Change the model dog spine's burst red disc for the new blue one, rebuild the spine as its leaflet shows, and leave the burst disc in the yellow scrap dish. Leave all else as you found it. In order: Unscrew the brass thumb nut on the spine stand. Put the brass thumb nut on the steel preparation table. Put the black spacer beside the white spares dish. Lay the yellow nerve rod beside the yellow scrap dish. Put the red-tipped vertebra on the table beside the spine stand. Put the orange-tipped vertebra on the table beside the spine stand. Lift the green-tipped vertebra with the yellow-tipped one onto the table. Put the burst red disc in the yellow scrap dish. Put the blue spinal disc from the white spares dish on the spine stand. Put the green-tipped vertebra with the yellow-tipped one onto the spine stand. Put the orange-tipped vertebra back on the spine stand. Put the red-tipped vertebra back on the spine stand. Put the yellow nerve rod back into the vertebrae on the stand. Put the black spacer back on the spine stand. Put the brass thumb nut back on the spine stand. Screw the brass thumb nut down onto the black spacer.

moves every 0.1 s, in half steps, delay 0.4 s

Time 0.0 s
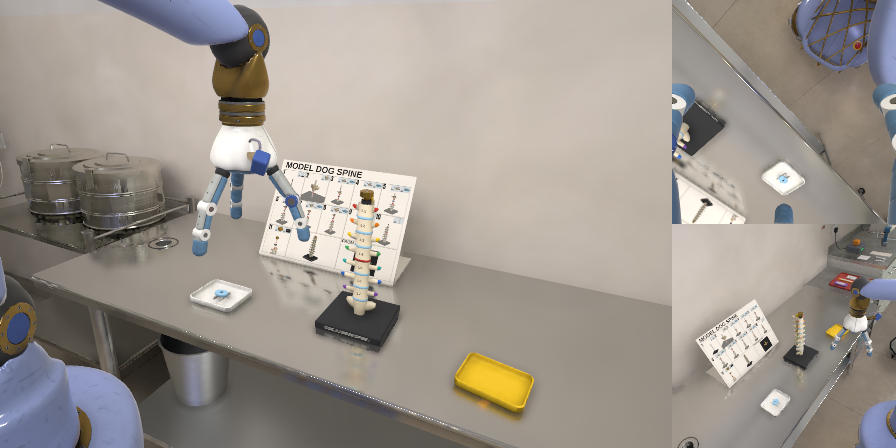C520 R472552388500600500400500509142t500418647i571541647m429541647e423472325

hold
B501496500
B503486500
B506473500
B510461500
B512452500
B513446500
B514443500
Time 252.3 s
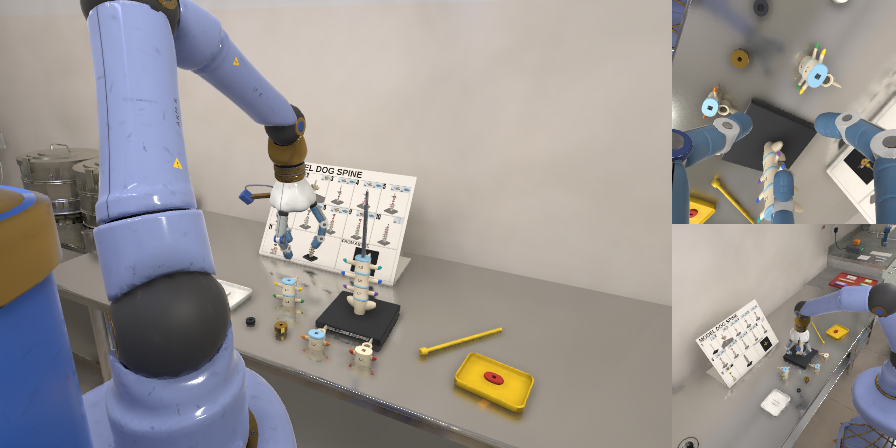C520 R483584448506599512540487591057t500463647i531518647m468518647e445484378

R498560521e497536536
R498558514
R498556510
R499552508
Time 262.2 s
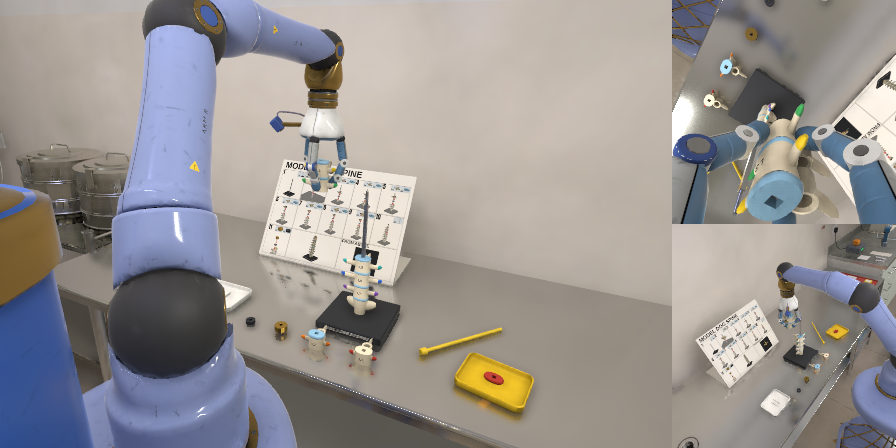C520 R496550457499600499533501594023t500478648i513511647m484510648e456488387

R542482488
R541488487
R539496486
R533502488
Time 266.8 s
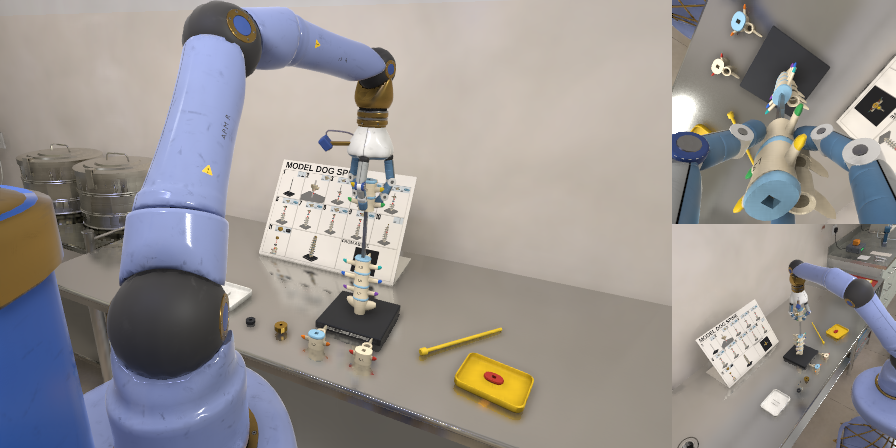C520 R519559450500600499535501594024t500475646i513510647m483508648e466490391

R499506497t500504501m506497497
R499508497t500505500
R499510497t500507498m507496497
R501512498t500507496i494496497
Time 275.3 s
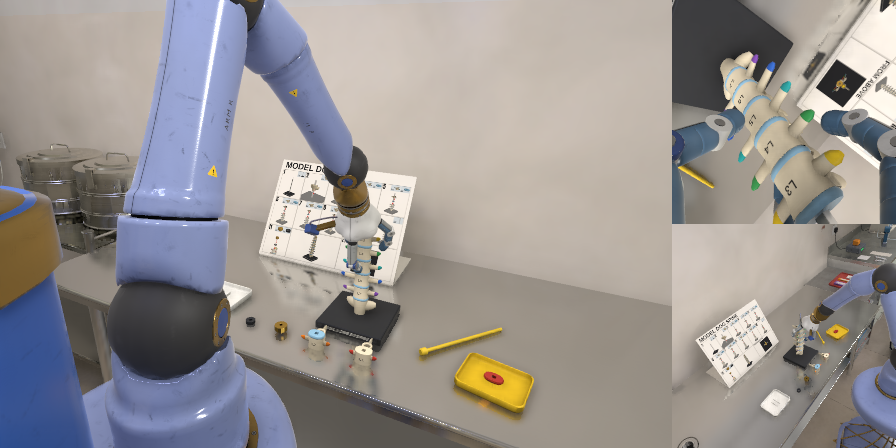C520 R519587449519583553529444578066t500458647i535521646m465520647e470478370

R499464497
R496458494
R492454488
R487454479
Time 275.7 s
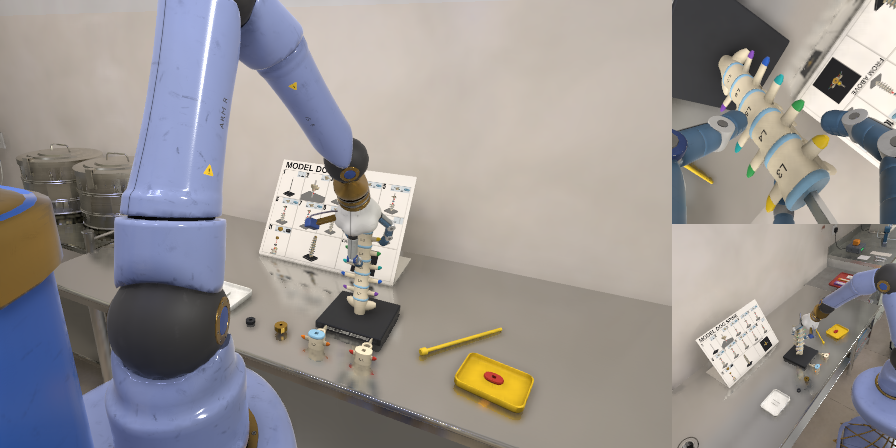C520 R519582449519583553528444578065t500459647i535521646m465520647e468477368

R480456465
R473468451
R465488439
R463508436495502502500
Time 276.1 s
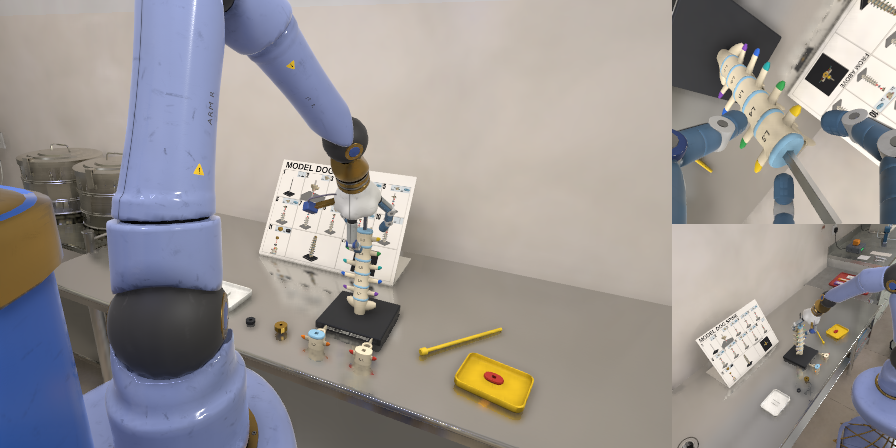C520 R518574447519583553528444578065t500459647i535521646m465520647e466475363

R463524440489502504500
R461538448482502507500
R463550455474502510500
R467560466468502512500
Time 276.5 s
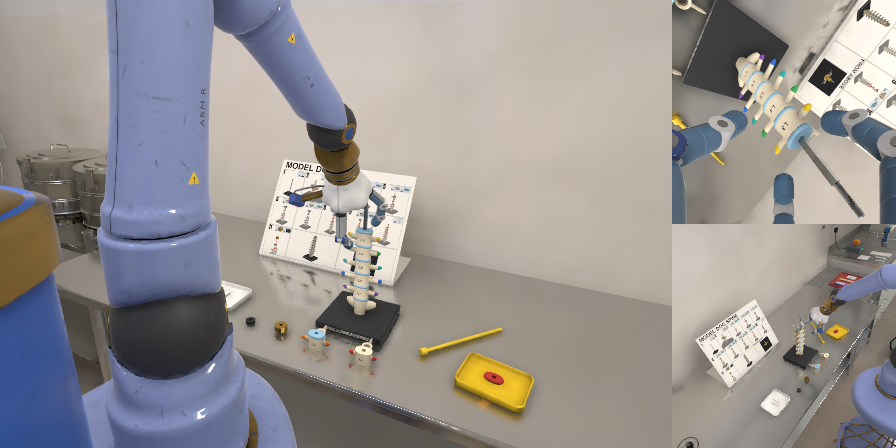C520 R511570435519583552529444578065t500459647i535521646m465520647e469472342

R472566475466504513500
R476568485465504515500
R480570491467504516500e459522615
R483568495470502513500
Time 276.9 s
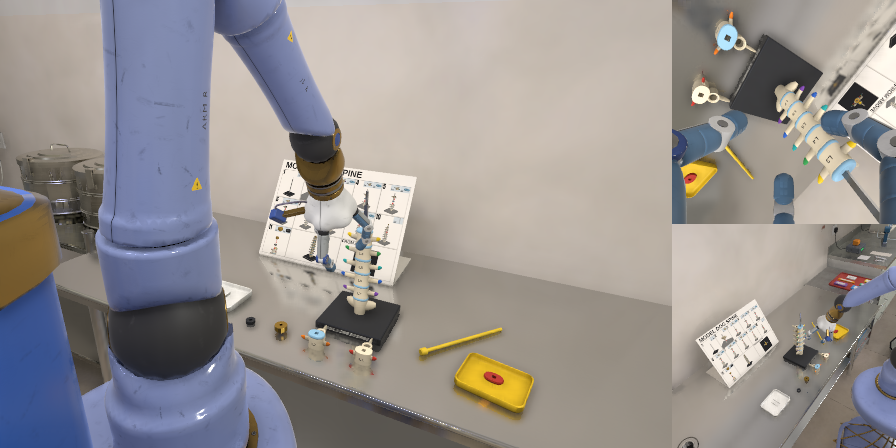C520 R503580425515591538533460585065t500459647i535521646m465520647e468472343

R486566498473502512500
R489562500477502512500
R492558503481502509500
R494554504489502506500
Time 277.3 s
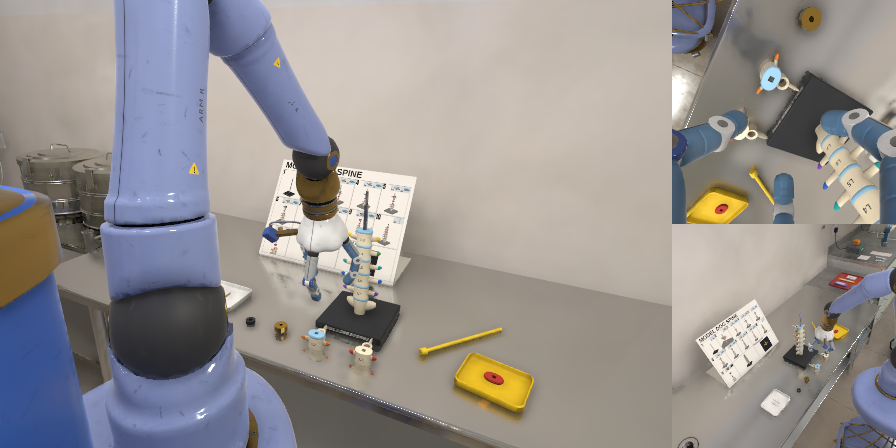C520 R499593422507598517538481591065t500459647i535521646m465520647e462474359

R496550505
R500544504500500500500
R499540502
R498536504
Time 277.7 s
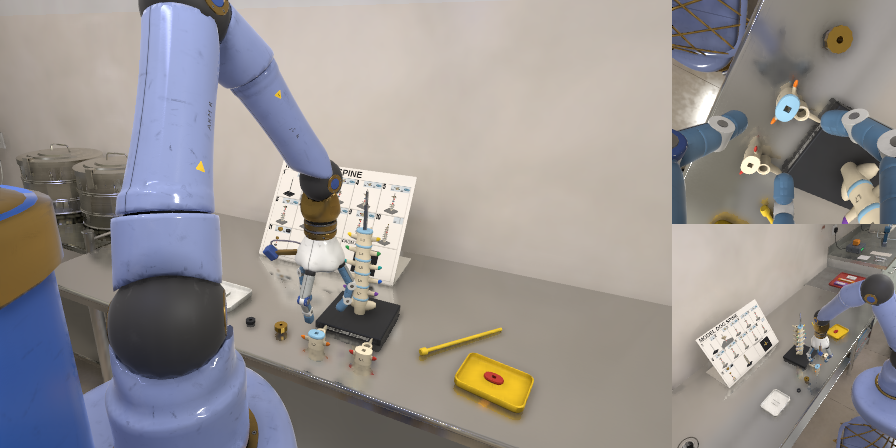C520 R497605421500600501540499592065t500459647i535521646m465520647e459482378

R499534502
R499532502
R499528502
R500522500
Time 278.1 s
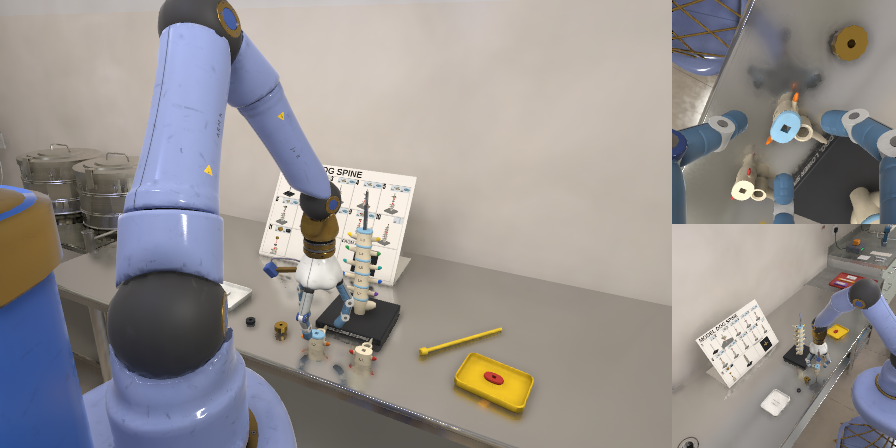C520 R496615422500600500540500591065t500459647i535521646m465520647e460487387

R500518500
R501514498
R501512498
R501508498
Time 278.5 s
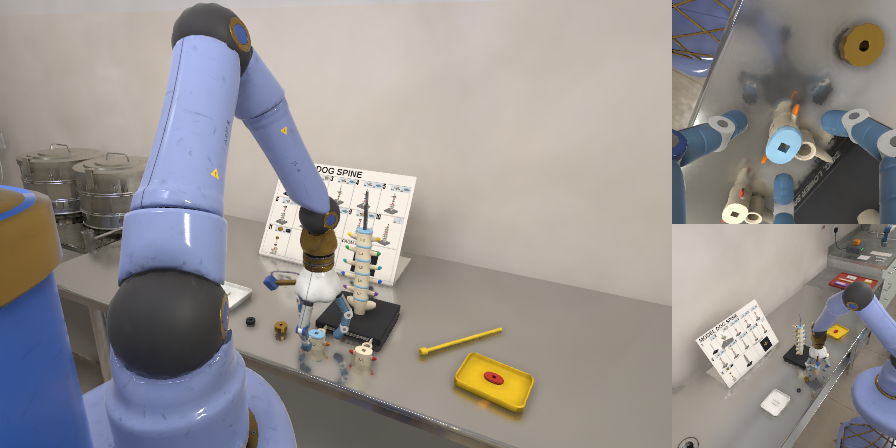C520 R496621423500600500540500592065t500459647i535521646m465520647e462491391

hold
hold
hold
R497500503
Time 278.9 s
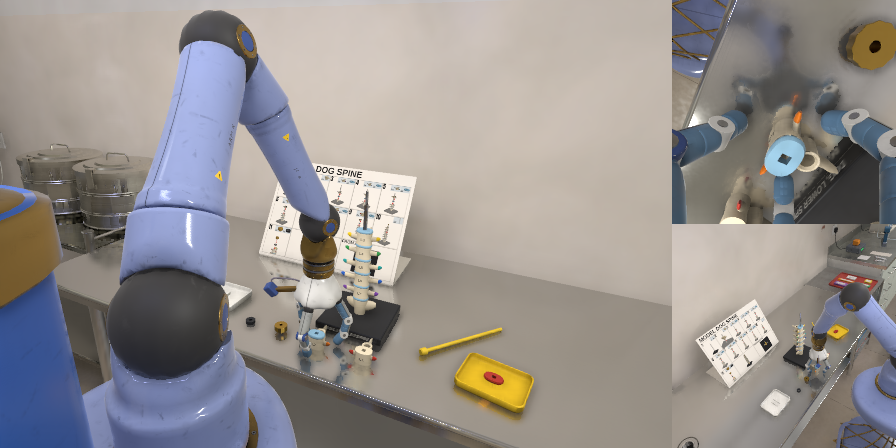C520 R496624422500600500540500592065t500459647i535521646m465520647e464493393

hold
R497500503
hold
hold
hold
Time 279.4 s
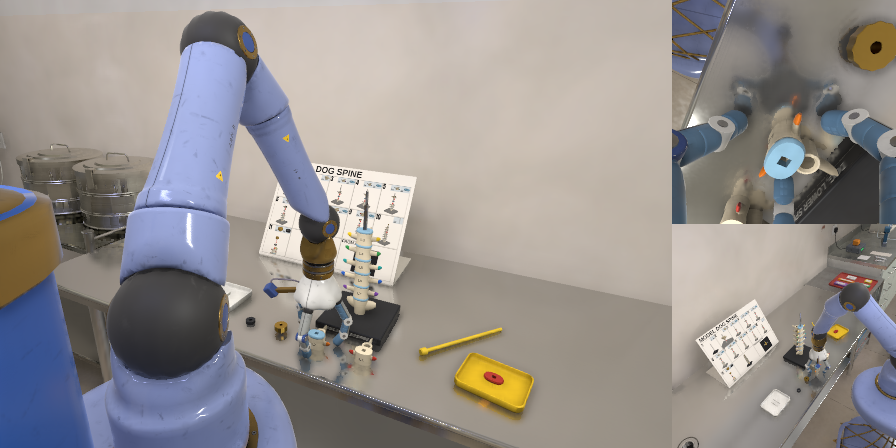C520 R496625423500600500540500591065t500459647i535521646m465520647e464493394

Rt500505500i496498500m505497500
hold
Rt500505500i496497500m505497500
Rt500505500i496497500m505497500
Rt500505500i496498500m505497500
Rt500505500i496498500m505497500
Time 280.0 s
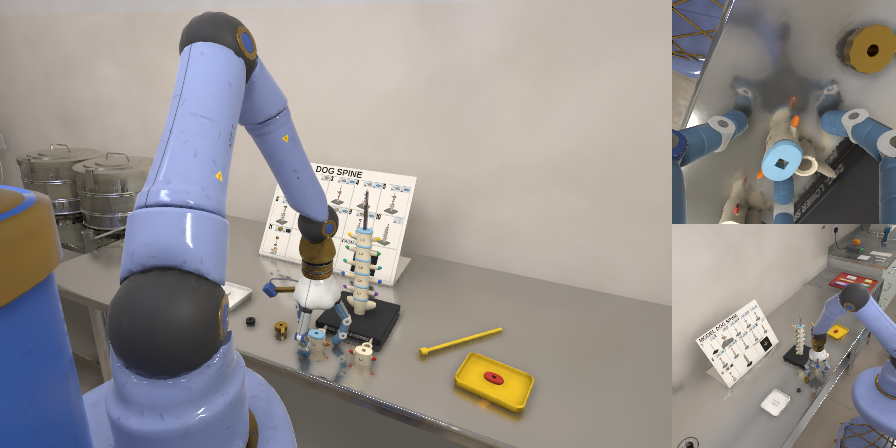C520 R495625423500600500540500591063t500461647i535520646m466519647e463493394

Rt500505500i496498500m505497500
Rt500505500i496498500m505497500
Rt500505500i496498500m505497500
Rt500505500i496498500m505497500
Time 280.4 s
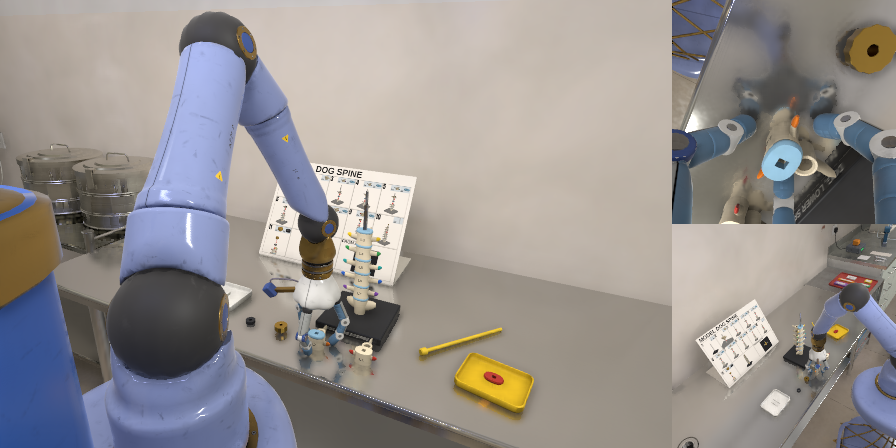C520 R495625423500600500540500591050t500468647i530517646m473516647e463493394

Rt500505500i496498500m505497500
Rt500505500i496498500m505497500
Rt500505500i496497500m505497500
Rt500505500i496497500m503498500
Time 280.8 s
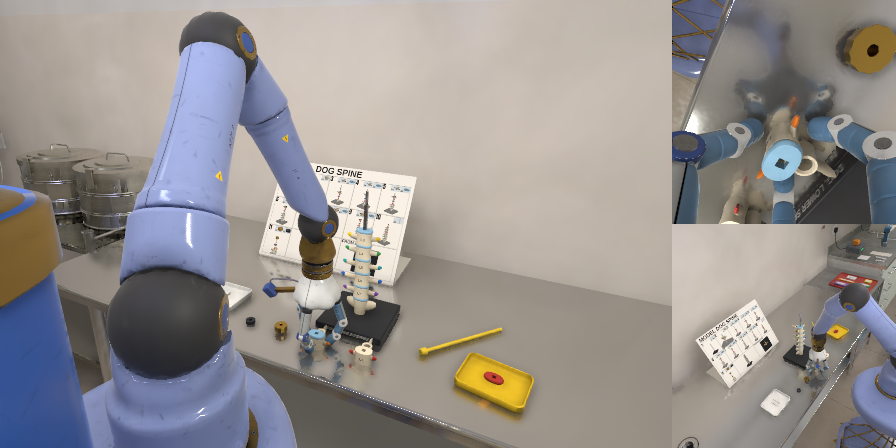C520 R495625423500600500540500591036t500475647i524514646m479512647e463493394

Rt500500499i496497500m501500499
Rt500504498i496498498m506496497
Rt500508496i492495495m511493494
Rt500510496i491495495m512493494
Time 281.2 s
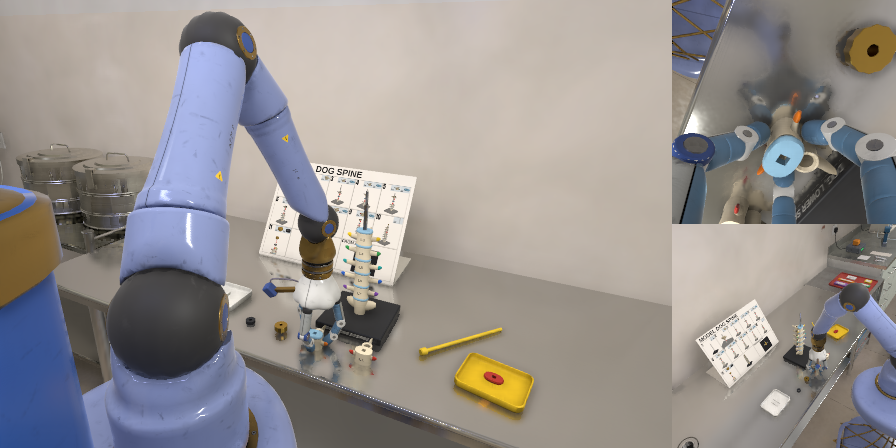C520 R495625423500600500540500591027t500479647i520512647m483510647e463493394

hold
R500496500
R500490500m510492495
R500484500i491495496
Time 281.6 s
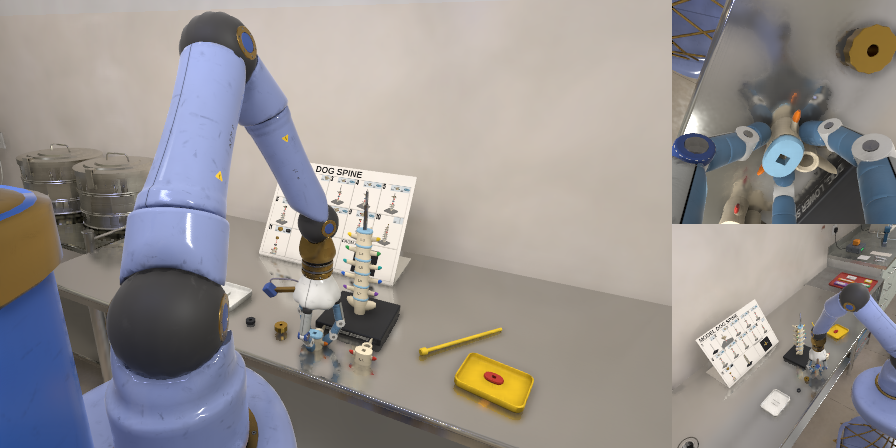C520 R495625423500600500540500591024t500480647i519511646m484509647e463493394

R502480501m511492494
R500476500i490494496m511492494
R498470499t500510496
R498462499m512491494
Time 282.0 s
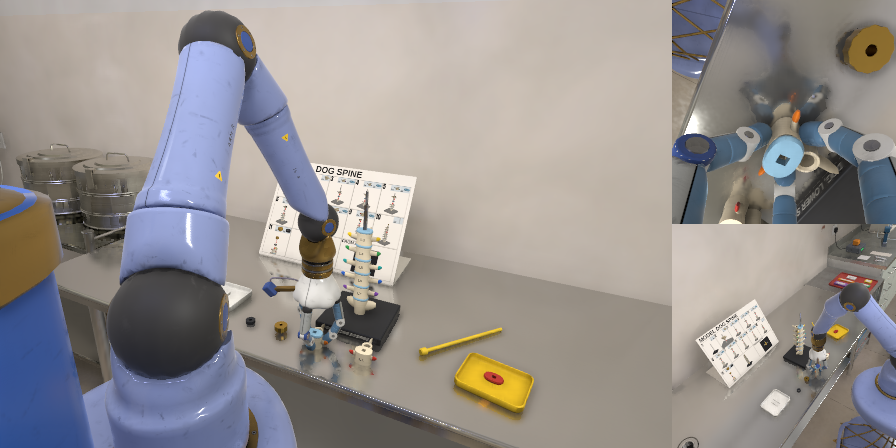C520 R495624423500600500540500591024t500480646i519511646m485509647e463492393

R500458500
R502454501i489494495e483482473
R502448501t500511496i489493495m512491493
R500442500t500511495i488493494m513490492
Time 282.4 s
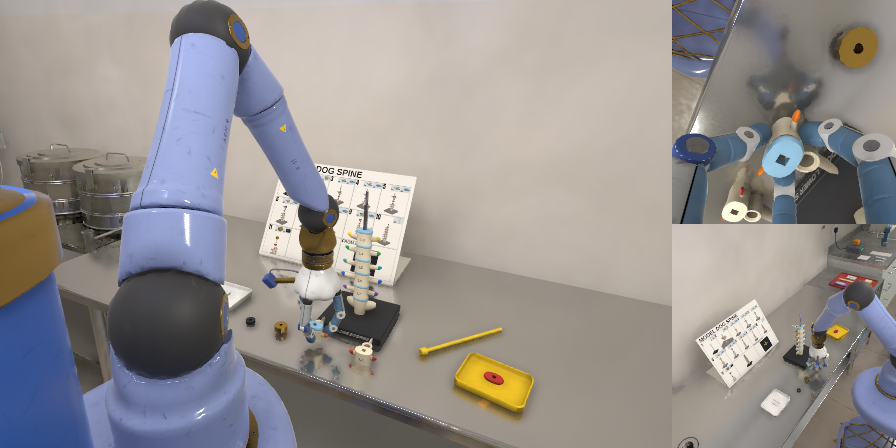C520 R495619423500600501540499591023t500480646i519511646m485509647e462490390

R499438502t500512495
R501432503
R504428506
R508424508
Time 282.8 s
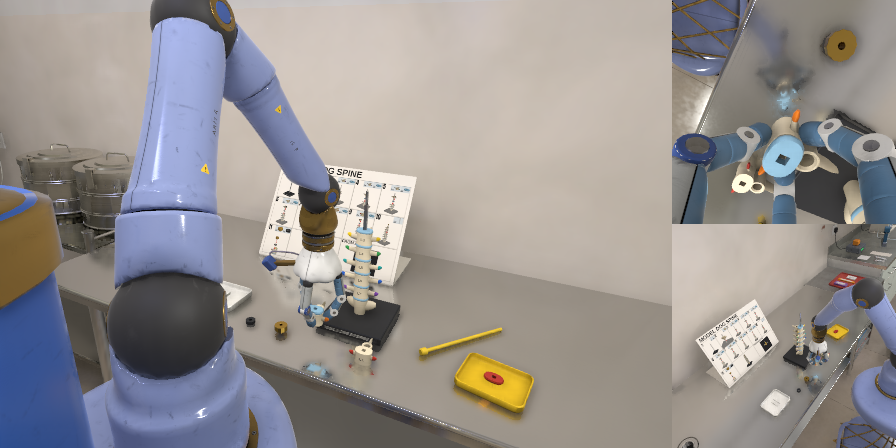C520 R495609423500600501540499592023t500480647i519511646m485509647e459485383

R508424508
R507422509498502499500
R508422512
R511422514
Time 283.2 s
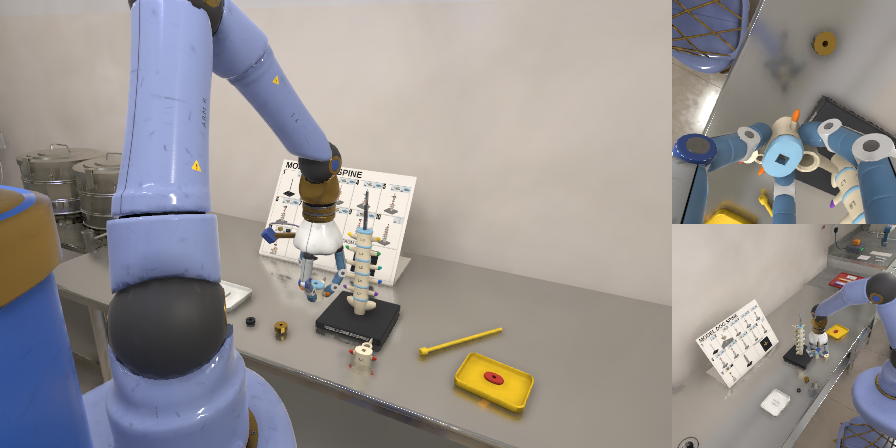C520 R496595424500600501540499592023t500481647i518511646m485509647e458480374

R516424513
R517426516499502502500
R517430521i489492495m512489493
R518436523e496504514
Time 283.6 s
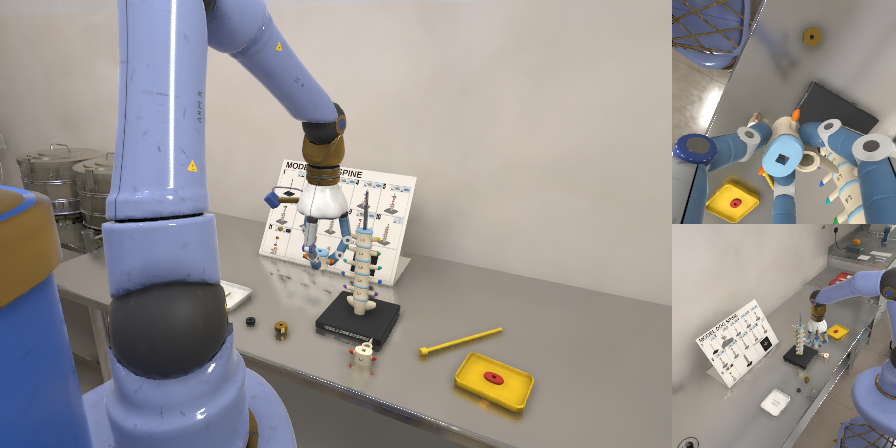C520 R497578425500600501541499591023t500481647i518511646m485509647e459476365

R520438524
R523440527
R525446528
R525454528
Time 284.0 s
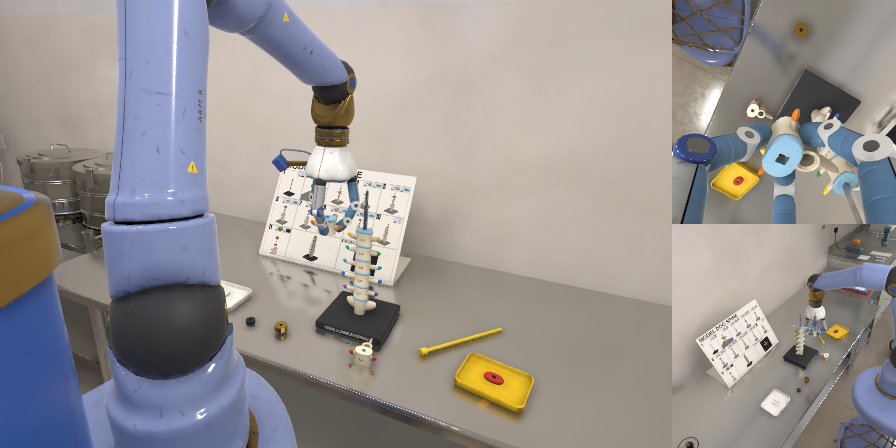C520 R501563429500600500542500591023t500481647i518511646m485509647e461476363

R527460529
R528466530
R529472528
R529478528
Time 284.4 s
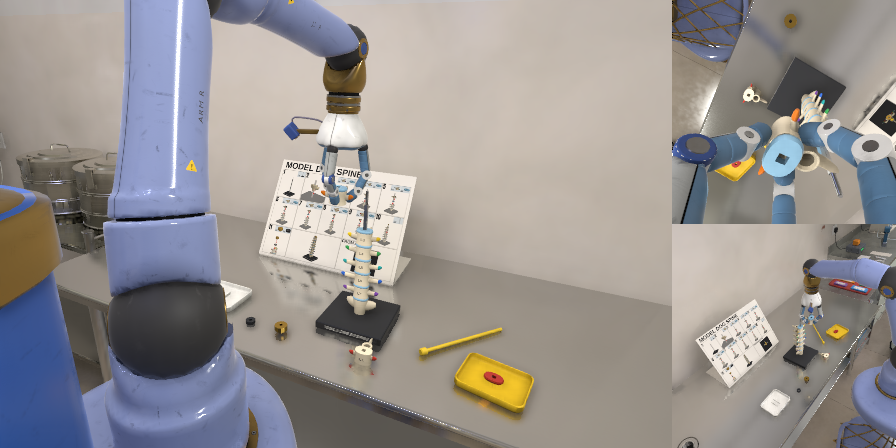C520 R505550434500600500542500591023t500480647i518511646m485509647e461477368

R527484527501502498500
R527492527
R526498525
R524504521
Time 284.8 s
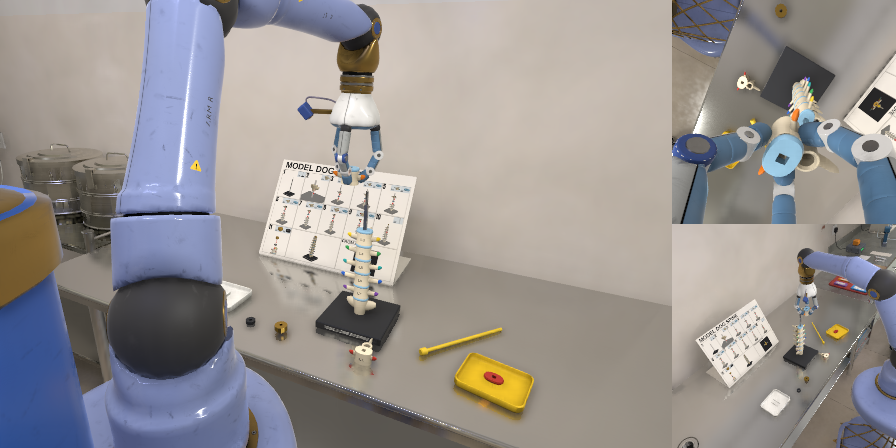C520 R511543440500600500542500591023t500480647i518511646m485509647e463481376

R517512516i490491495m511489493
R510518511
R506520507
R505520504
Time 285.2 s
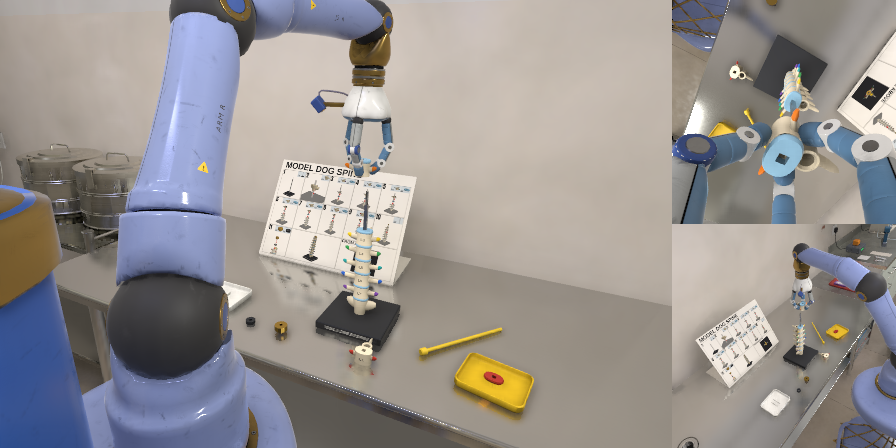C520 R517541446500600500543500590023t500480647i518511646m485508647e467486384

R504518502
R503514499
R500510500
hold
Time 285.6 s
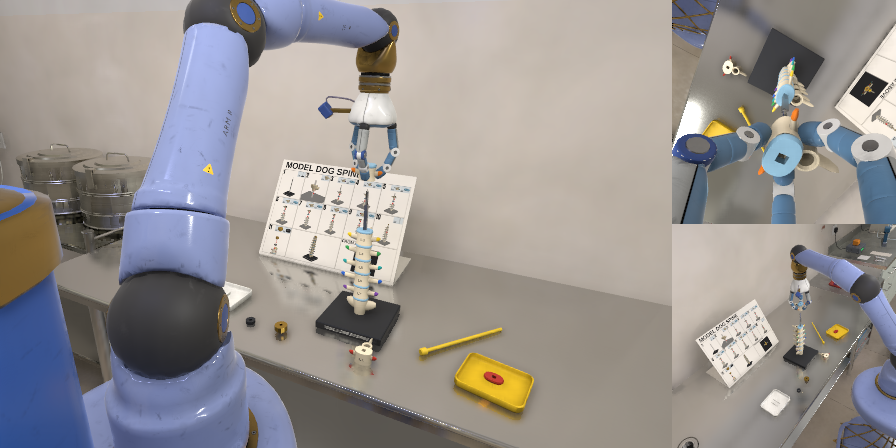C520 R519544448500600500543500590023t500480647i518510646m485508647e468487386

R500502500
hold
hold
hold
